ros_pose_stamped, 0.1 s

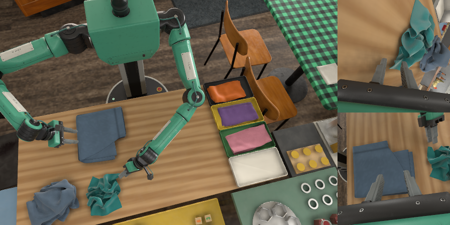R 501 -342 240, 0 57 -82, 100 -1 0, 42. L 694 -173 34, 19 -73 -66, 17 -64 75, 30. Base. Camera 933 -31 1293, -39 13 -91, 25 97 3
right_pose: {position: {x: 0.5005, y: -0.3425, z: 0.2400}, orientation: {x: -0.677, y: -0.672, z: -0.213, w: 0.211}}
right_gripper: {position: 0.0424}
left_pose: {position: {x: 0.6942, y: -0.1728, z: 0.0340}, orientation: {x: 0.904, y: 0.116, z: 0.052, w: 0.409}}
left_gripper: {position: 0.0298}
base: {forward: 0.0000, left: 0.0000, turn_left: 0.000}

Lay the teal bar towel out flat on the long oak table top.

right_pose: {position: {x: 0.5006, y: -0.3426, z: 0.2398}, orientation: {x: -0.677, y: -0.672, z: -0.213, w: 0.211}}
left_pose: {position: {x: 0.6869, y: -0.1765, z: 0.0317}, orientation: {x: 0.904, y: 0.116, z: 0.052, w: 0.408}}
base: {forward: 0.0000, left: -0.0001, turn_left: 0.000}
